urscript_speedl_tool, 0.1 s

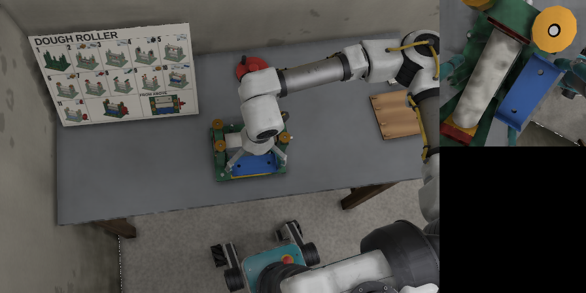R 88 1083 337, 0 100 4, 12 4 -99, 151, tips 0 -91 199, 68 39 199, -67 37 198. Base. Camera 1179, 0 95 31, 100 0 0

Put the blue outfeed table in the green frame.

speedl(in_tool([0.000, 0.000, 0.000, 0.00, 0.00, 0.00]), a=5)
rq_move(57)
set_thumb([0.000, 0.000, 0.000])
set_index([0.000, 0.000, 0.000])
set_middle([0.000, 0.000, 0.000])
set_base([0.000, 0.000, 0.00])
